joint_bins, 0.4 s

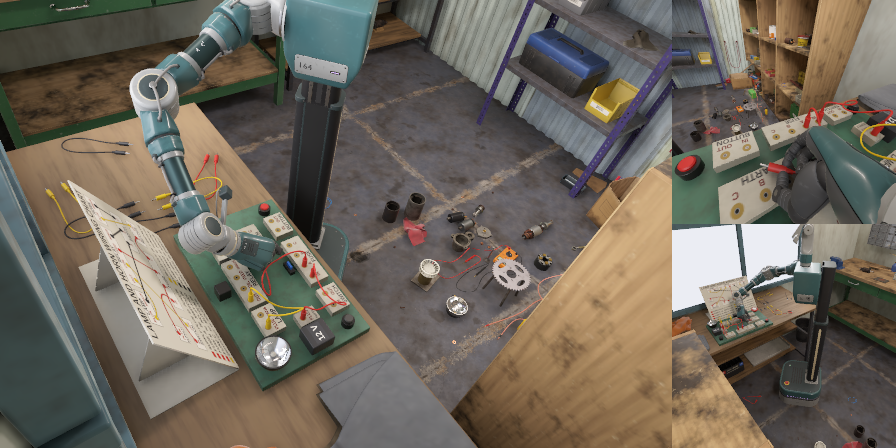R joints 72 26 -103 65 135 -68 -59, 467 -13 818, -53 -1 -85, -1 100 0, 1, tips 18 35 106, 19 57 107, 6 45 63, -10 42 56, -22 42 51. Torso joints 721. Base. Camera 1211 182 1791, -67 -3 -74, -19 97 14

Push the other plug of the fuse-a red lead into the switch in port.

134 132 131 137 127 126 136 0 128 128 128 128 128 128 128 128 128 128 128 128 128 128 128 128 128 128 128
